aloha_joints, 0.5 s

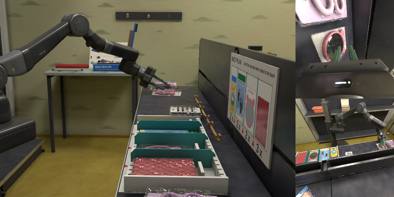R joints 24 70 36 112 -47 -2, 766 -459 39, 24 -86 -45, 13 -44 89, 24. Torso joints 479. Base. Camera -819 -1061 342, 89 39 -22, 40 -92 0
[0.423, 1.221, 0.633, 1.952, -0.824, -0.042, 0.22, 0.479, 0.000, 0.000, 0.000]

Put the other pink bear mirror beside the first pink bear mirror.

[0.424, 1.230, 0.625, 1.951, -0.823, -0.041, 0.25, 0.479, 0.000, 0.000, 0.000]
